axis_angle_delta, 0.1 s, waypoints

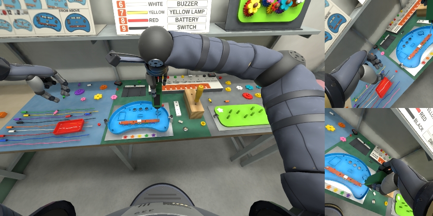R 477 33 246, -1 -2 -100, 100 8 -1, 35, tips 16 21 124, 20 72 125, 4 72 126, -12 71 122, -28 67 109. L 420 360 267, 0 0 -100, -97 25 0, 19, tips 15 -30 124, 24 -64 126, 7 -63 126, -10 -40 66, -22 -39 60. Base. Head 0 49. Camera 129 0 534, 66 0 -75, 0 -100 0

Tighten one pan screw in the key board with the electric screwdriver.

right position: -0.1 0.0 -0.2; rotation: -0.47 -0.72 -0.51 0.1; gripper: 2.1; thumb: 0.1 4.2 -1.8; index: 0.0 -2.5 -0.8; middle: 0.1 -1.3 -0.5; ring: 0.0 -0.7 -0.2; little: 0.0 0.0 0.0
left position: 0.0 -0.1 0.0; rotation: 0.04 -0.31 0.95 0.8; gripper: 1.9; thumb: -0.1 0.1 0.0; index: 0.0 0.0 0.0; middle: 0.0 -0.1 0.0; ring: 0.0 0.0 -0.1; little: 0.0 0.0 0.0
base: 0.0 0.0 0.0
head: 0.1 -0.2
